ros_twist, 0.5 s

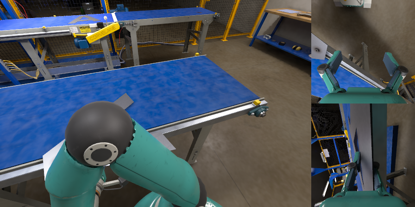R 380 -185 16, 48 -82 -31, -17 26 -95, 11. L 431 150 157, 0 0 -100, 0 100 0, 96. Head -62 45. Camera 100 -71 509, 33 -63 -71, -88 -47 0

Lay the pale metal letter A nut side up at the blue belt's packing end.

right_twist: {linear: {x: 0.011, y: -0.018, z: 0.155}, angular: {x: 0.16, y: 0.10, z: -0.01}}
right_gripper: {position: 0.000}
left_twist: {linear: {x: 0.000, y: 0.000, z: 0.000}, angular: {x: 0.00, y: 0.00, z: 0.00}}
left_gripper: {position: 0.096}
head: {pan: 0.00, tilt: 0.00}
